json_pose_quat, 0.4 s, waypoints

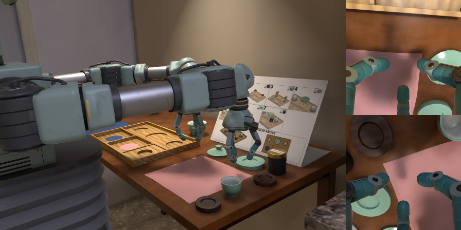R 633 -138 72, -1 0 -100, -68 74 0, 44, tips 0 -30 147, 26 14 146, -26 15 146. L 625 88 86, 0 0 -100, 83 56 0, 43, tips 0 29 147, 26 -15 147, -26 -15 147. Base. Camera -22 -787 442, 53 81 -24, 83 -56 -7
{"right": {"position": [0.633, -0.138, 0.072], "rotation": [0.004, 0.363, -0.932, -0.001], "gripper": 0.044, "thumb": [0.000, -0.030, 0.147], "index": [0.026, 0.014, 0.146], "middle": [-0.026, 0.015, 0.146]}, "left": {"position": [0.625, 0.088, 0.086], "rotation": [0.002, -0.471, -0.882, 0.001], "gripper": 0.043, "thumb": [0.000, 0.029, 0.147], "index": [0.026, -0.015, 0.147], "middle": [-0.026, -0.015, 0.147]}, "base": [0.000, 0.000, 0.000]}

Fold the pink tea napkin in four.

{"right": {"position": [0.641, -0.139, 0.048], "rotation": [0.003, 0.381, -0.925, 0.000], "thumb": [0.000, -0.030, 0.146], "index": [0.026, 0.015, 0.146]}, "left": {"position": [0.640, 0.058, 0.050], "rotation": [0.000, -0.383, -0.924, -0.003], "gripper": 0.044, "thumb": [0.000, 0.030, 0.147]}}
